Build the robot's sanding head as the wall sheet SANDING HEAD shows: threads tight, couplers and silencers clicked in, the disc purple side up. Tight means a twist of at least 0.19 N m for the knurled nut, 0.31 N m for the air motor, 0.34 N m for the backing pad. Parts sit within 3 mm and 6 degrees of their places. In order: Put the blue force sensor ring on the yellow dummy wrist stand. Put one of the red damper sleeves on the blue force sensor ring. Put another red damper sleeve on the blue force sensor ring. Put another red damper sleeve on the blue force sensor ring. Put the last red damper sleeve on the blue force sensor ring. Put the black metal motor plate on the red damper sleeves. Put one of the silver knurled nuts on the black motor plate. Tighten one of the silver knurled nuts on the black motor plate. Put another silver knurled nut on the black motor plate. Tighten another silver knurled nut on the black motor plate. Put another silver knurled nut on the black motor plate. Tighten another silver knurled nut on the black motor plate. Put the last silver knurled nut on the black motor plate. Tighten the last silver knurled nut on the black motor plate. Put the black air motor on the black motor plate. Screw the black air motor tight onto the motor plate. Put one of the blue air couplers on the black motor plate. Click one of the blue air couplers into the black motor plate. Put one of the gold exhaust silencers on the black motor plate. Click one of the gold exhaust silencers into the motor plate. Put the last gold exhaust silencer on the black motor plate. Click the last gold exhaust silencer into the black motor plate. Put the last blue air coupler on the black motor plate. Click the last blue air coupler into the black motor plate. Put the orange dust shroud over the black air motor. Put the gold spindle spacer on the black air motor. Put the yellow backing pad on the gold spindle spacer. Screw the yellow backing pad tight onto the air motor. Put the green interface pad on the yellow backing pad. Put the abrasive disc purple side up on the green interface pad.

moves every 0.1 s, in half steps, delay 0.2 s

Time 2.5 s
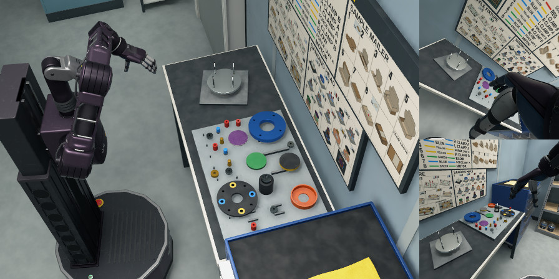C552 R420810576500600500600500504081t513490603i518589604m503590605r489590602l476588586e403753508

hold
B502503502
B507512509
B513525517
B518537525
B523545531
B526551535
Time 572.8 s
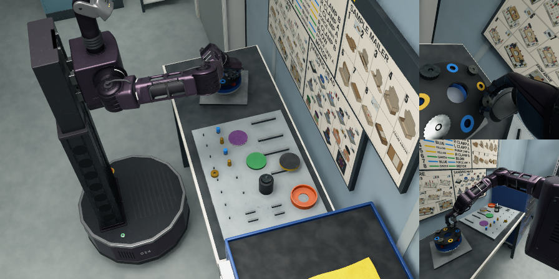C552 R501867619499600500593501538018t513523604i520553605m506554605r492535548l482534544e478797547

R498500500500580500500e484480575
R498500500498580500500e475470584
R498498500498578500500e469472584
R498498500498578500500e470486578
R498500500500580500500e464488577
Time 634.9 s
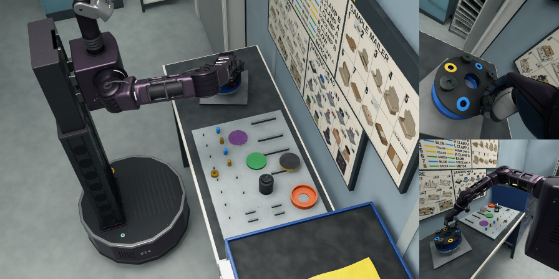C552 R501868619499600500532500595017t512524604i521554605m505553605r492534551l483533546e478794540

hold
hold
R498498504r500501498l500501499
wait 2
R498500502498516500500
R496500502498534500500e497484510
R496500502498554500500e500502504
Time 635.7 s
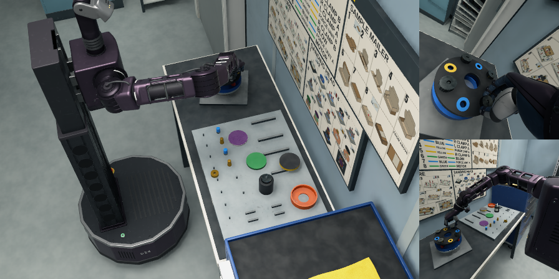C552 R501868619499600500535500594017t512524604i521553605m505553605r492535548l482534544e478793540

R498500502500568500500
R500498502502578500500
R498498502500582498500
R498498504500582498500
R500498504500580500500
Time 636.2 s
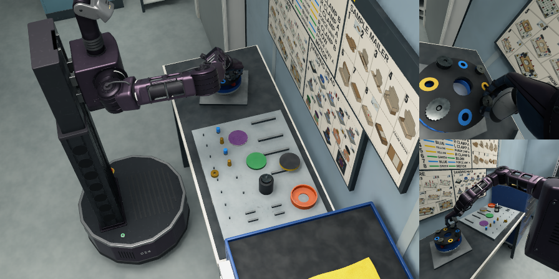C552 R501868619499600500581501559017t512524604i521553605m505553605r492535548l482534544e478795544

R498498502500580500500e493498562
R498498502498580500500e488492569
R498498502498580500500e481482579
R498498502498580500500r499501499l500501499e475474584
R500498502498580500500e471480582
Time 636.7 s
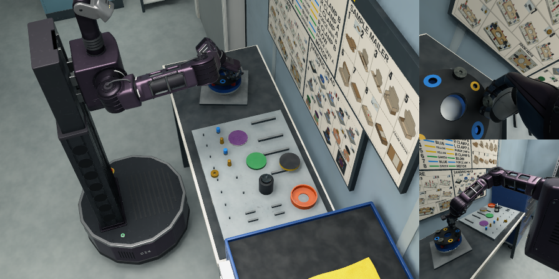C552 R501868619499600501600501493017t512524604i521553605m505553605r492535548l482534544e476795559

R500500500498580500500e468486578
R498500500500580500500e461486579
R498500500500578500500e455486583
R498498500500566500500e458492569
R498498500500548500500e465498553
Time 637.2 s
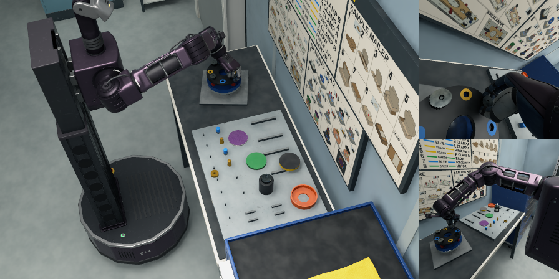C552 R501868619500600501572500431017t512524604i521553605m505553605r491535547l482535543e467790579

R498498502500526502500e479502530
R498498502500510500500
hold
hold
Rt504520493i498490496m500491496
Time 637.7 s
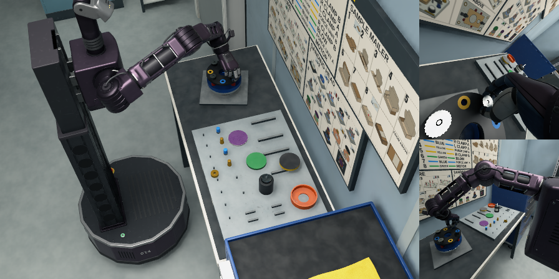C552 R501868619500600501555500416017t511524604i521553605m505553605r491535547l482535543e463790586

Rt501507499i499497499m500497499
Rt500499500i500501500m500501500
Rt500497500i500503500m500503500
Rt500495500i500505500m500504500
Rt501492500i500509500m500508500r500500503l500500502
Rt501495500i499507500m501507500r500499503l500499503
Rt501498500i499503500m501504500r500499506l501498505
R498500500500498500500r500500504l500499503
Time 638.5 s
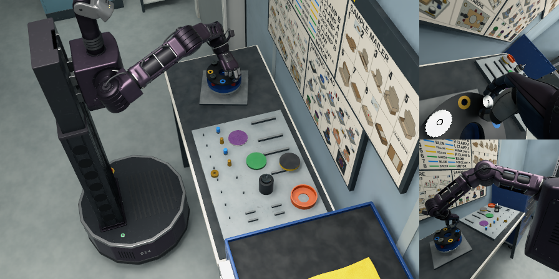C552 R501868619500600501555500417029t511518604i521559605m504559606r491535547l482535543e463790586

R498500498500480500500r500500503l500500503e511494485
R498498498500460500500r500500502e523490466
R498498498500432502500e537492439
R498500500500412502500r500500501l500500501e547504416
R500500502500402500500r500499501l501499501e544504409
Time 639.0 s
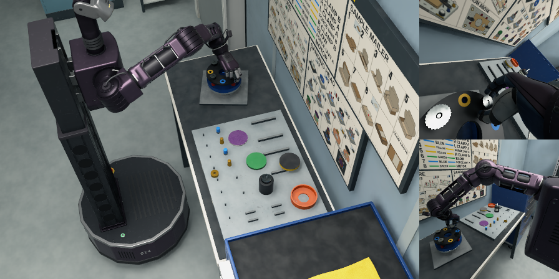C552 R501868619500600500566500425034t512516604i520563605m505563606r491534554l482533549e465789583

R500498502502400498500e535496415
R496498502502400500500e534512404
R494498502502400500500e535538393
R498500500500400500500e524536400
R500500498500400500500e513512419
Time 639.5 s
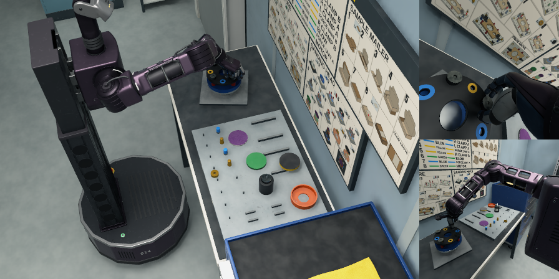C552 R501868619499600500600501506034t512516604i520563605m505563606r491534555l482533550e476792556

R498500500500398500500e505496438
R498500500502404500500e499482460
R500500500502420500500e498486478
R502498500502442500500e499502484
R502498502502468500500e501510490
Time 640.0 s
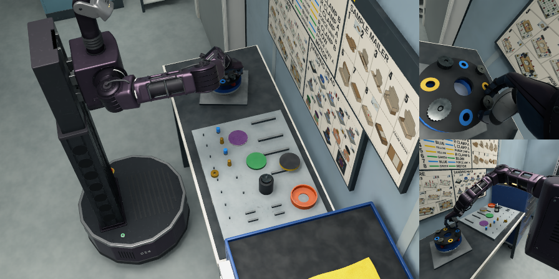C552 R501868619500600499560501580034t512516604i520563605m505563606r491533555l482533550e477792542

Re502508496
hold
hold
hold
hold
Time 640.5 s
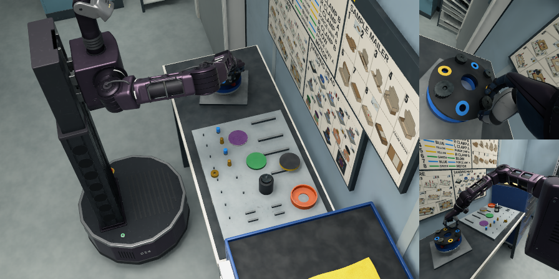C552 R501868620500600500543500590034t512516604i520563605m505563606r491533555l482533550e478793541

Rt501505500i500495500m500494500
hold
Ri500494500m500494500
Rt500504500i500494500m500494500
Ri500494500m500494500
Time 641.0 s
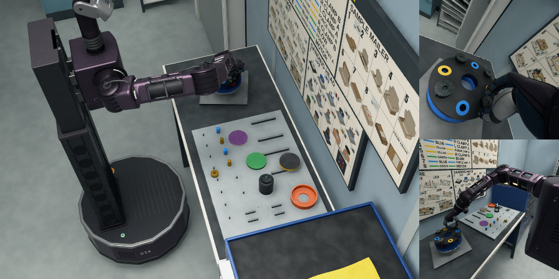C552 R501868620500600500543500590025t513520604i520557605m505557606r491533555l482533550e478793541

Rt500499500i500494500m500494500
Rt500505499i499497499m500497498
Rt501518495i499492497m499492496r500501498l500501499
Rt503529489i498488495m499488493r500500497l500500498
Rt503531487i498486494m499486493
Ri497485494m500485493r500500498l501500498
Rr500500498l501500498
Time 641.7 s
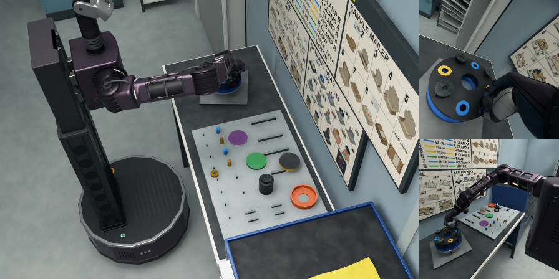C552 R501868619500600500543500590017t513523604i520552605m505553605r491534553l482533548e478793541

R498498502500506500500r500500498
R496498502498518500500r500500498l500500498
R496498502498526500500
R498498502500530500500r500501498l500500498
R498498502500526500500
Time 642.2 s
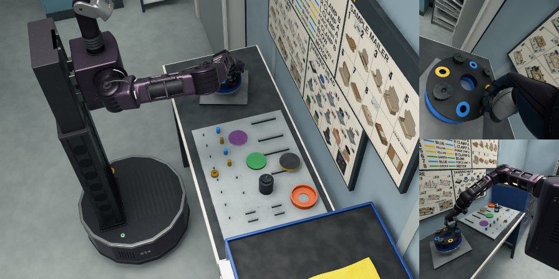C552 R501868619499600499552501585017t511523604i520552605m506553605r492534550l482533545e478793541

hold
Rt507529488r500501498l500501499
hold
hold
R498498500500512498500
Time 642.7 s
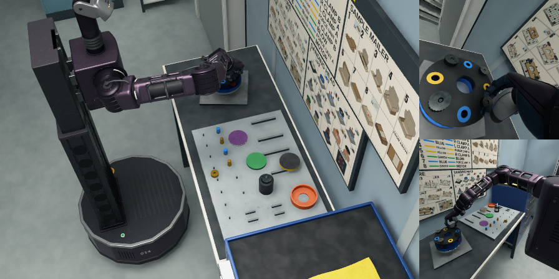C552 R501868619499600500561501579017t510523604i520552605m506553605r492535548l482533543e478794541

R498498500500524498500
R498498502500532500500
R498498502500530500500t507530487r500501500l500501500
R498498502500520500500
hold
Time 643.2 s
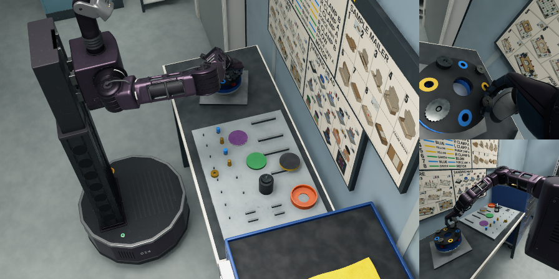C552 R501868619500600500575500566017t511523604i520552605m506553605r492535547l482534543e478795543

hold
hold
R498498500500512500500
R498496502500524500500t509530487
R498498502500532500500
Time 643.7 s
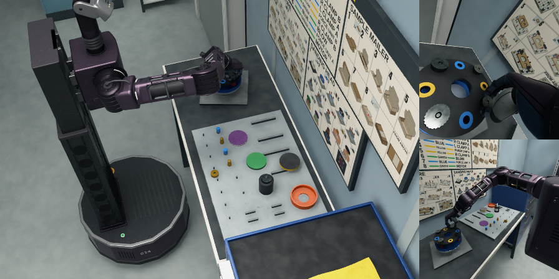C552 R501868619499600500579500562017t511523604i520552605m507553605r492536547l482535543e478795543

R498498502500530500500
R498498502500520500500
hold
hold
hold
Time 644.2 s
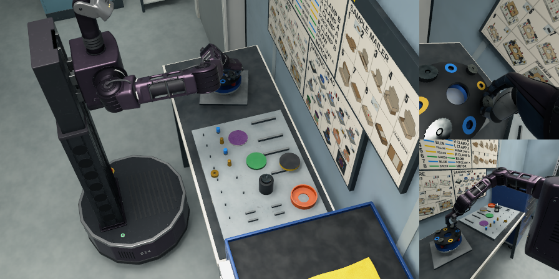C552 R501868619499600500589501546017t511523604i520552605m507553605r492536547l482535543e478796546

R498498502500512498500t510530486m498484492
R498498502500526498500
R498498502498532500500
R498498502498530500500e496494526
R498498502500520500500t511530486
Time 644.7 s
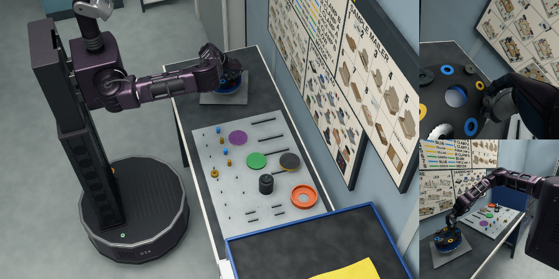C552 R501868619500600500594500533017t511523604i520552605m507553605r492536547l482535543e478797549

hold
hold
R498496502500514500500
R498496502500526500500t513531486
R498498502500532500500
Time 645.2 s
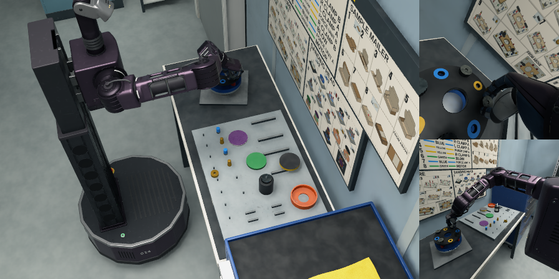C552 R501868619500600501597500522017t510523604i520552605m507553605r492536547l482535543e477796552

R498498502498530500500
R498498502498520500500
hold
hold
R498498504500514500500e495490516
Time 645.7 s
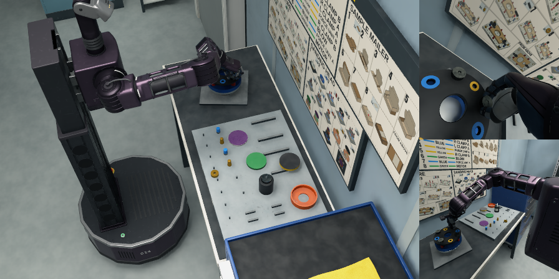C552 R501868619500600500600500504017t510523604i520552605m507553605r492536547l482535543e477797556

R498498504500526500500t514531486m497484492e492482529
R498498504500532500500e487476537
R498498504500530500500e487478535
R498498504500520500500t515531486i497484494m502492497e490486525
hold
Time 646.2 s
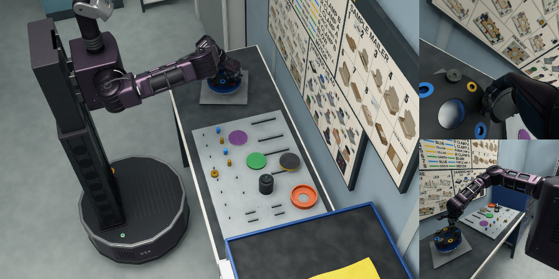C552 R501868618499600500599501485015t510523604i520553605m502549603r492536547l482535543e475793562

hold
Ri498482493m500490496
hold
Rt509516495i498491497m500495498
Rt499500500i498500500m501501500
